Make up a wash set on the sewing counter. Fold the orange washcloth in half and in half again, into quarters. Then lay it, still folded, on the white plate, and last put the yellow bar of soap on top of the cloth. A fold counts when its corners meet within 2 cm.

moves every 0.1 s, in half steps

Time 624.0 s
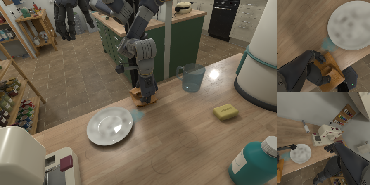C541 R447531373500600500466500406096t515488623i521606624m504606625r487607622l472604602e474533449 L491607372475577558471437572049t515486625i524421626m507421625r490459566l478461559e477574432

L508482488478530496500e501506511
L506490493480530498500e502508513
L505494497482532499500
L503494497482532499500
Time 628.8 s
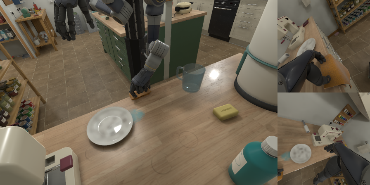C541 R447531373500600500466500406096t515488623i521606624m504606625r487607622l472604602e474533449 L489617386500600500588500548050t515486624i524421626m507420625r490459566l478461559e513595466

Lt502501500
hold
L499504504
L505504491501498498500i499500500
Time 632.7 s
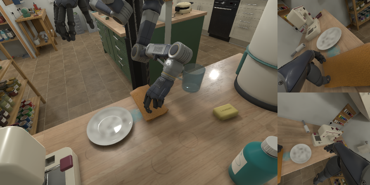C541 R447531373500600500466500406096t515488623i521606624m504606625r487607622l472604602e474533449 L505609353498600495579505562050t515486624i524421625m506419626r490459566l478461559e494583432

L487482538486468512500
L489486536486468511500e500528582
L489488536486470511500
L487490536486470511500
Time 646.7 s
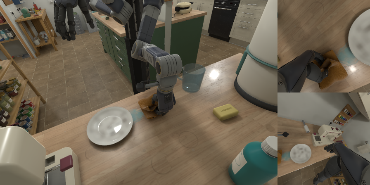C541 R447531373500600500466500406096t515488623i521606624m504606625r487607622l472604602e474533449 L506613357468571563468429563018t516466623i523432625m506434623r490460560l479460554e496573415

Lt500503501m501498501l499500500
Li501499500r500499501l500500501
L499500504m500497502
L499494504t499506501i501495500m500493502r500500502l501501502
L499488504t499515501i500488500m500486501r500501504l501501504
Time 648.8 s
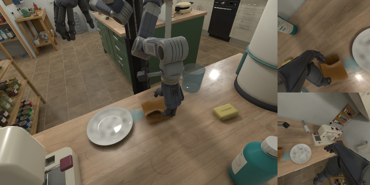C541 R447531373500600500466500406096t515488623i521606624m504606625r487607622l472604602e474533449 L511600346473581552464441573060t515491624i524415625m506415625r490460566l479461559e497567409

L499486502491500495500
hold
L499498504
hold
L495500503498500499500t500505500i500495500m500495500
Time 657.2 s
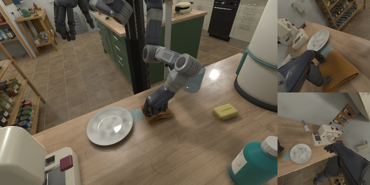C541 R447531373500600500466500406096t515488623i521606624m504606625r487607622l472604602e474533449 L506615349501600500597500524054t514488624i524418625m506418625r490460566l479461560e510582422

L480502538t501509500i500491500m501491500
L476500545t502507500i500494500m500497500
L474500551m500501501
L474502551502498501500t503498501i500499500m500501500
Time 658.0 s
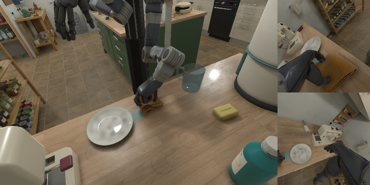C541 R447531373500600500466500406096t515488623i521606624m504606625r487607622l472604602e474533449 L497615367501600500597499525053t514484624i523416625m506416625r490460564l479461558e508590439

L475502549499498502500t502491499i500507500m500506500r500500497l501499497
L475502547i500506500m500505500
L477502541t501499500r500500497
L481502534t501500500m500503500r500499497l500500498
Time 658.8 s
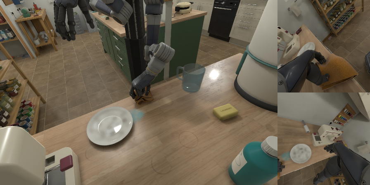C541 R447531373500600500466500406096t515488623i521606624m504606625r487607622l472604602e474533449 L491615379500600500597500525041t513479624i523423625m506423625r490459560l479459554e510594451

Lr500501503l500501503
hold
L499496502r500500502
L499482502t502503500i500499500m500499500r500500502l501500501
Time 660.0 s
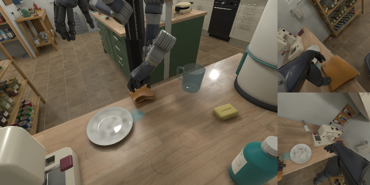C541 R447531373500600500466500406096t515488623i521606624m504606625r487607622l472604602e474533449 L491603378500600501597500525059t515490624i523416625m506416625r490460566l478461559e508592444

L501496502497486503500
L503494503494470507500
L503492505493464508500
L501492504491464508500
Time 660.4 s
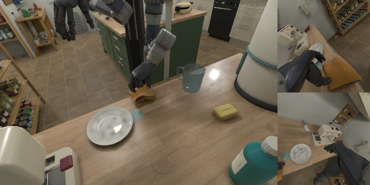C541 R447531373500600500466500406096t515488623i521606624m504606625r487607622l472604602e474533449 L491602378496600497591505542059t515491624i523416625m506416625r490460566l478461559e509593450

L503494505492464506500
L503494505492466506500
L503494505491466508500
L500494506489464507500
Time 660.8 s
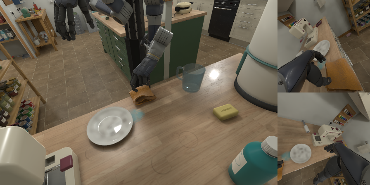C541 R447531373500600500466500406096t515488623i521606624m504606625r487607622l472604602e474533449 L492601378493599490576512564059t515491624i523416625m506416625r490460566l478461559e514595462

L500496508489464507500
L500496508489466507500
L502496509490466505500
L501496511488466505500
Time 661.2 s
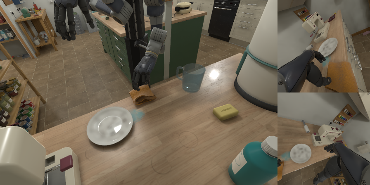C541 R447531373500600500466500406096t515488623i521606624m504606625r487607622l472604602e474533449 L492600379492598480555521581059t515491624i523416625m506416625r490460566l478461559e523594475

L498498512488466507500
L498498512488466507500
L498498514486466506500
L495500515484466504500
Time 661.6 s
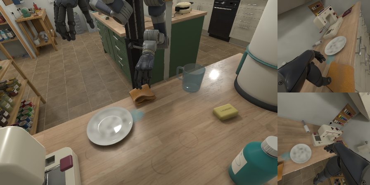C541 R447531373500600500466500406096t515488623i521606624m504606625r487607622l472604602e474533449 L492600381494595469532531589059t515491624i523416625m506416625r490460566l478461559e532590486

L494502519484466504500
L496502520482466503500
L496504522480468502500
L493504523479470502500
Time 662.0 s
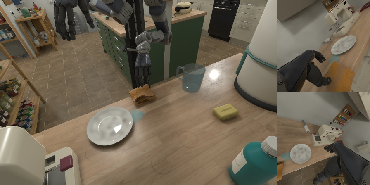C541 R447531373500600500466500406096t515488623i521606624m504606625r487607622l472604602e474533449 L492600384501590456509543590059t515491624i523416625m506416625r490460566l478461559e537586493

L493504525479470502500
L492506527477468499500
L492508527477468499500e505504489
L491508529477470499500
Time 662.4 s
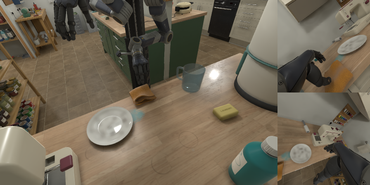C541 R447531373500600500466500406096t515488623i521606624m504606625r487607622l472604602e474533449 L490602390512582444489557581059t515491624i523416625m506416625r490460566l478461559e538585495

L488512532475472499500
L486520540474474496500
L480536552473478494500
L476550558472484489500
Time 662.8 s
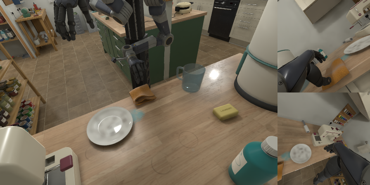C541 R447531373500600500466500406096t515488623i521606624m504606625r487607622l472604602e474533449 L488606398525569432476572565059t515491624i523416625m506416625r490460566l478461559e537588490

L485560537471490487500
L500562508472496488500
L511544478478498491500
L518518462481498492500
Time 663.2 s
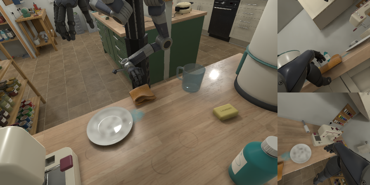C541 R447531373500600500466500406096t515488623i521606624m504606625r487607622l472604602e474533449 L487617400532551420480586547059t515491624i523416625m506416625r490460566l478461559e534591483

L517502463483498493500
L512500472489500495500
L506500487495500496500
hold
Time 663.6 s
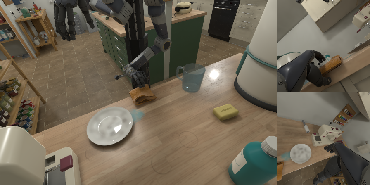C541 R447531373500600500466500406096t515488623i521606624m504606625r487607622l472604602e474533449 L490617393535542416483591539059t515491624i523416625m506416625r490460566l478461559e532592481

L499498502
hold
hold
hold
L499496502t500493500i500505500m500505500
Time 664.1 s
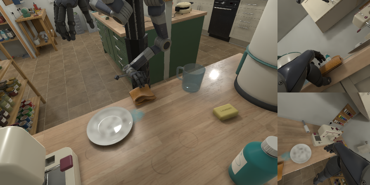C541 R447531373500600500466500406096t515488623i521606624m504606625r487607622l472604602e474533449 L490617393535542416483591539059t515491624i523416625m506416625r490460566l478461559e532592481

L499492502
L499488502i500505500m500505500
L499488502t500496500i500505500m500505500
L499490502t500496500i500505500m500505500
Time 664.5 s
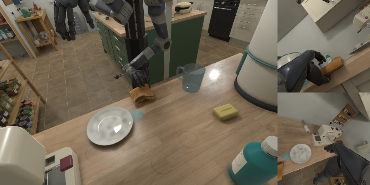C541 R447531373500600500466500406096t515488623i521606624m504606625r487607622l472604602e474533449 L490615393535543416483590539047t515484625i523422626m506422625r490460566l478461559e532591482

L499492502i500505500m500505500
L499492504t500496500i500505500m500505500
L497492503t500496500i500505500m500505500
L497492503t500496500i500505500m500505500
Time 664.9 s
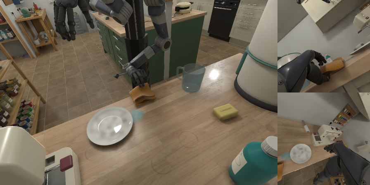C541 R447531373500600500466500406096t515488623i521606624m504606625r487607622l472604602e474533449 L490614393535543416483591539036t515480625i523429626m506428625r490460566l478461559e533591482

Lt500495500i500505500m500505500
L499496504t500495500i500505500m500505500
Lt500495500i500505500m500505500
L499496502t500495500i500505500m500505500
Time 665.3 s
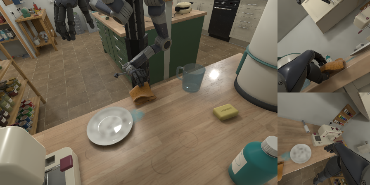C541 R447531373500600500466500406096t515488623i521606624m504606625r487607622l472604602e474533449 L490613393535542416483591539025t515474625i523435626m506434625r490460566l478461559e533591482

Lt500495500i500506500m500505500
Lt500494500i500506500m500505500
Lt500494500i500506500m500505500
Lt500493500i500507500m500505500
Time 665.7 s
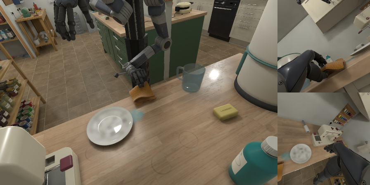C541 R447531373500600500466500406096t515488623i521606624m504606625r487607622l472604602e474533449 L490613393535542416483591539016t515471625i524439626m506439626r490460566l478461559e533591483

Lt500492499i500508499m500506500
Lt500497499i500510499m500507499
Li499506499m500508499
Li499505498m500508498
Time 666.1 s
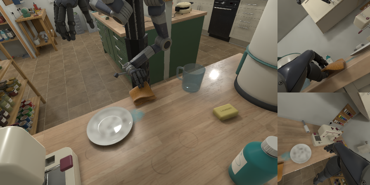C541 R447531373500600500466500406096t515488623i521606624m504606625r487607622l472604602e474533449 L490613393535542416483591539014t515472626i525443628m507443627r490460566l478461559e533591483

Li499503498m499508499
Li499501499m499508499
Lt501491498i499505498m499503498
Lt501486497i499509497m500505496r500500499
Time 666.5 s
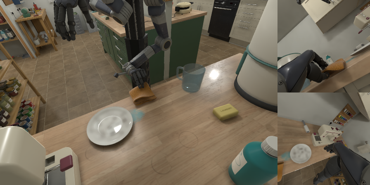C541 R447531373500600500466500406096t515488623i521606624m504606625r487607622l472604602e474533449 L490613393535542416483591539013t514475626i524446627m506448627r490460566l478461559e533591482

Lt502480495i498511496m499507495r500500497l501499497
Lt502478494i497511496m499509495
Lr500500497
Lt503480495r500500497l501500498
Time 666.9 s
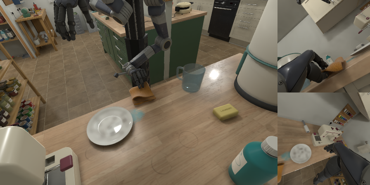C541 R447531373500600500466500406096t515488623i521606624m504606625r487607622l472604602e474533449 L490613393535542416483591539009t513473625i524449626m506447626r490460563l479460556e533591482

Ll500500498
L499488498504500501500r500500497l500500498
L500466487510500503500r500500497l500500498
L499448477517500505500l500499498
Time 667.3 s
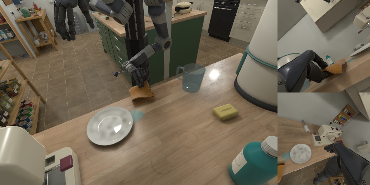C541 R447531373500600500466500406096t515488623i521606624m504606625r487607622l472604602e474533449 L490610392534546418482589542009t513472625i524449626m506447626r490460560l479460554e533591483

L496438463520498508500r500499497l500499498
L492436452518498510500l500499498
L484442441517498507500
L480450435515496507500r499499499l500499499
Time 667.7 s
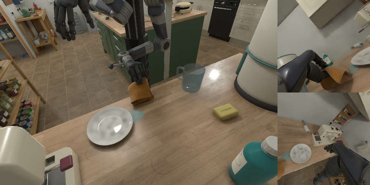C541 R447531373500600500466500406096t515488623i521606624m504606625r487607622l472604602e474533449 L488598381533559426476581554009t512472625i523449626m506447626r490459557l478459552e530592479

L476456434511496505500
L472464433509496505500r500499499
L468474432507496504500r500498499
L464484431506496502500
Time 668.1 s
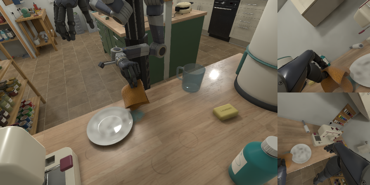C541 R447531373500600500466500406096t515488623i521606624m504606625r487607622l472604602e474533449 L482590366533566432471575559009t512473625i523450626m506447626r490458556l478458551e520595462

L463492430
L460496432501498502500
L460498432499498502500
L460498432500498500500
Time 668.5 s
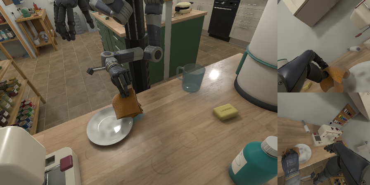C541 R447531373500600500466500406096t515488623i521606624m504606625r487607622l472604602e474533449 L474590350534567434470574560009t512473625i523450626m506447626r490457556l478458551e511592445

L460500432502498501500
L461498436
L465498442499498502500
L471498452
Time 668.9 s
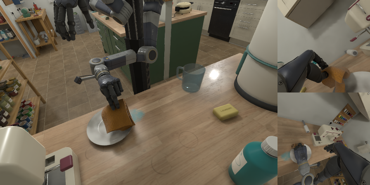C541 R447531373500600500466500406096t515488623i521606624m504606625r487607622l472604602e474533449 L466590335535568435468574560009t512473625i523450626m506448626r490457556l478458551e502586432

L476498461
L484498476502500501500
L492498491
L498498501500500500500
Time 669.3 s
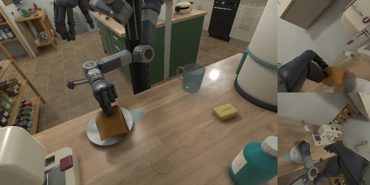C541 R447531373500600500466500406096t515488623i521606624m504606625r487607622l472604602e474533449 L462590329535568436468573560009t512473625i523450626m506448626r490457556l478458551e498582427

hold
hold
L499498502
hold
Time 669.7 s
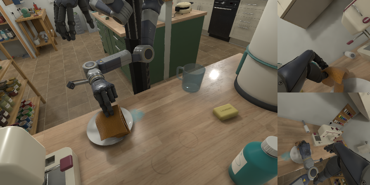C541 R447531373500600500466500406096t515488623i521606624m504606625r487607622l472604602e474533449 L462590329535568436468573560009t512473625i523450626m506448626r490457556l478458551e498582427

hold
hold
L501484502
L503472503
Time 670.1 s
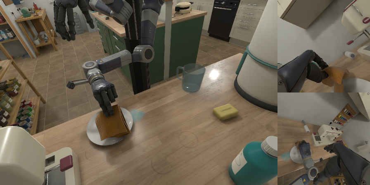C541 R447531373500600500466500406096t515488623i521606624m504606625r487607622l472604602e474533449 L462589329535568436468573560009t512473625i523450626m506448626r490457556l478458551e498582427

L504466501
L504466501
L503468503499500502500
L503474503
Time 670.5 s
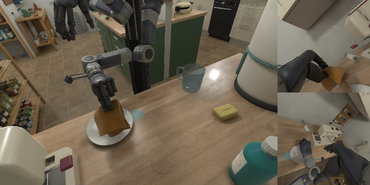C541 R447531373500600500466500406096t515488623i521606624m504606625r487607622l472604602e474533449 L463583329535568436468573560009t512473625i523450626m506448626r490457556l478458551e498582426

L503484503
hold
hold
hold
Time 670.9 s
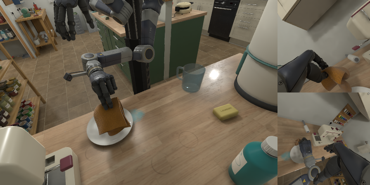C541 R447531373500600500466500406096t515488623i521606624m504606625r487607622l472604602e474533449 L464580329535568436467573560009t512473625i523450626m506448626r490457556l478458551e498582426

hold
hold
hold
hold
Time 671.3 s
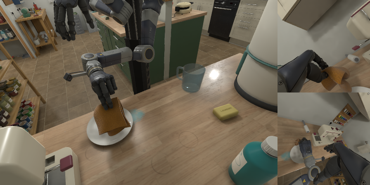C541 R447531373500600500466500406096t515488623i521606624m504606625r487607622l472604602e474533449 L464580329535568436467573560009t512473625i523450626m506448626r490457556l478458551e498582426

hold
hold
hold
hold
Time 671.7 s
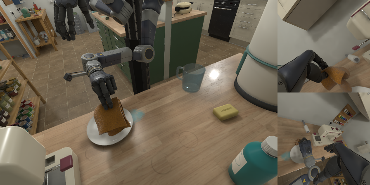C541 R447531373500600500466500406096t515488623i521606624m504606625r487607622l472604602e474533449 L464581329535568436467573560009t512473625i523450626m506448626r490457556l478458551e498582426

hold
L489498495493500508500
L477502485488500519500
L473504479487500523500
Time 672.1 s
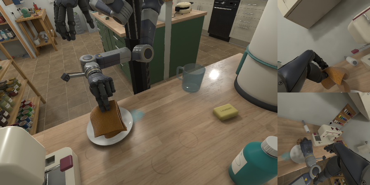C541 R447531373500600500466500406096t515488623i521606624m504606625r487607622l472604602e474533449 L460581326529567432460573555008t511472625i523450626m506448626r490457556l478458551e497581425

L473504479484500525500
L474506484484500525500
L477510487485500523500
L486520498489500516500
